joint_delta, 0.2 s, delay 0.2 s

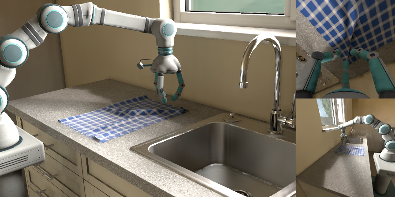R joints 15 32 13 60 0 75 -40, 649 -232 75, 0 0 -100, 90 43 0, 35, tips 0 -26 179, 24 14 179, -24 14 179. Camera -367 -1386 538, 60 75 -29, 77 -63 -5

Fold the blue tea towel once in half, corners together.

R488547497465499489613485t500505498i494496498m506496498
